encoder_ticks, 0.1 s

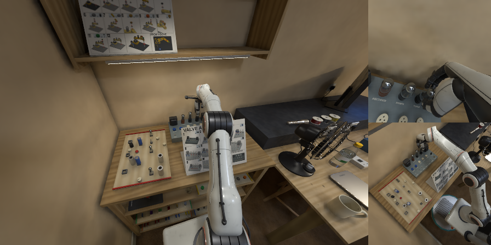R joints 16 47 54 -16 48 -8, 864 -222 962, 1 -1 -100, 94 -33 1, 32, tips 21 39 176, 34 92 178, 9 94 178, -14 61 79, -32 59 72. Torso joints 465. Base. Camera 26 132 1545, 76 -21 -61, -27 -96 0
2234,2584,2667,1869,2591,1961,32,21,39,176,34,92,178,9,94,178,-14,61,79,-32,59,72,465,0,0,2048

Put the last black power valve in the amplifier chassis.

2234,2585,2669,1870,2587,1962,17,23,70,166,31,78,174,9,77,171,-15,62,80,-31,59,72,465,0,0,2048
